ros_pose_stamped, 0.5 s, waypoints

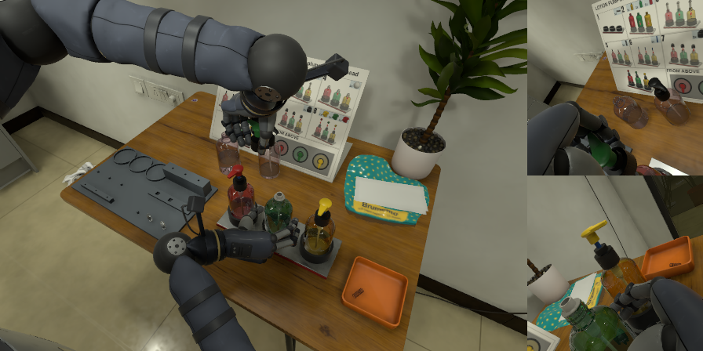R 487 -78 84, 93 -12 -35, -13 -99 0, 68, tips 14 5 124, 24 87 126, 6 88 125, -10 42 57, -22 41 52. L 525 -24 251, 0 0 -100, -71 -71 0, 21, tips 16 -29 124, 21 -66 125, 4 -63 125, -12 -59 122, -27 -62 109. Base. Camera 136 -197 604, 64 27 -72, 37 -93 -1
right_pose: {position: {x: 0.4872, y: -0.0776, z: 0.0843}, orientation: {x: 0.819, y: -0.055, z: 0.570, w: 0.038}}
right_gripper: {position: 0.0677}
right_thumb: {thumb_x: 0.0145, thumb_y: 0.0051, thumb_z: 0.1243}
right_index: {index_x: 0.0236, index_y: 0.0873, index_z: 0.1258}
right_middle: {middle_x: 0.0063, middle_y: 0.0883, middle_z: 0.1254}
right_ring: {ring_x: -0.0101, ring_y: 0.0416, ring_z: 0.0572}
right_little: {little_x: -0.0220, little_y: 0.0408, little_z: 0.0524}
left_pose: {position: {x: 0.5247, y: -0.0239, z: 0.2510}, orientation: {x: -0.924, y: 0.383, z: 0.002, w: 0.002}}
left_gripper: {position: 0.0209}
left_thumb: {thumb_x: 0.0157, thumb_y: -0.0286, thumb_z: 0.1242}
left_index: {index_x: 0.0211, index_y: -0.0665, index_z: 0.1254}
left_middle: {middle_x: 0.0041, middle_y: -0.0626, middle_z: 0.1253}
left_ring: {ring_x: -0.0124, ring_y: -0.0595, ring_z: 0.1217}
left_little: {little_x: -0.0272, little_y: -0.0616, little_z: 0.1093}
base: {forward: 0.0000, left: 0.0000, turn_left: 0.000}

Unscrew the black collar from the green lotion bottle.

right_pose: {position: {x: 0.4487, y: -0.0733, z: 0.1317}, orientation: {x: 0.774, y: -0.044, z: 0.630, w: 0.034}}
right_gripper: {position: 0.0728}
right_thumb: {thumb_x: 0.0154, thumb_y: 0.0027, thumb_z: 0.1243}
right_index: {index_x: 0.0236, index_y: 0.0912, index_z: 0.1256}
right_middle: {middle_x: 0.0063, middle_y: 0.0904, middle_z: 0.1253}
right_ring: {ring_x: -0.0100, ring_y: 0.0402, ring_z: 0.0638}
right_little: {little_x: -0.0209, little_y: 0.0389, little_z: 0.0595}
left_pose: {position: {x: 0.5767, y: 0.0838, z: 0.2860}, orientation: {x: -0.924, y: 0.383, z: 0.003, w: 0.001}}
left_gripper: {position: 0.0055}
left_thumb: {thumb_x: 0.0178, thumb_y: -0.0486, thumb_z: 0.1181}
left_index: {index_x: 0.0202, index_y: -0.0516, index_z: 0.1206}
left_middle: {middle_x: 0.0048, middle_y: -0.0577, middle_z: 0.1230}
left_ring: {ring_x: -0.0124, ring_y: -0.0598, ring_z: 0.1217}
base: {forward: -0.0001, left: 0.0000, turn_left: 0.000}
